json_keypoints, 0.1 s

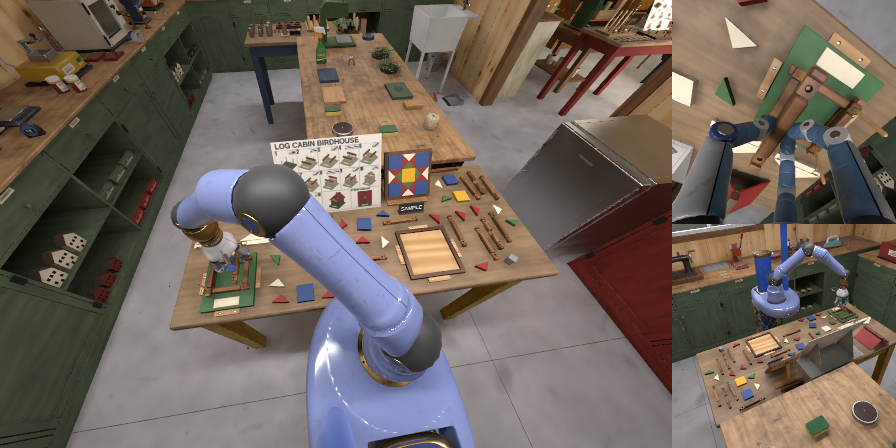R 364 418 114, 2 -2 -100, 0 100 -2, 9, tips 0 -18 145, 5 8 141, -5 8 142. Base. Head -8 55. Camera 11 141 768, 57 -8 -82, -14 -99 0
{"arm": {"points": [361.9, 420.0, 233.8, 364.3, 403.2, 114.1, 364.1, 431.9, 113.6], "thumb": [0.0, -17.5, 145.5], "index": [5.0, 8.4, 141.1], "middle": [-5.0, 8.3, 141.8]}, "base": [0.0, 0.0, 0.000], "head": [-0.140, 0.961]}

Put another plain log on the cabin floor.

{"arm": {"points": [362.3, 420.2, 228.2, 364.3, 398.3, 108.7, 364.1, 436.7, 107.8], "thumb": [0.0, 11.0, 127.7], "index": [-16.9, -10.1, 120.4], "middle": [18.5, -10.8, 119.5]}, "base": [0.0, 0.1, 0.000], "head": [-0.141, 0.960]}
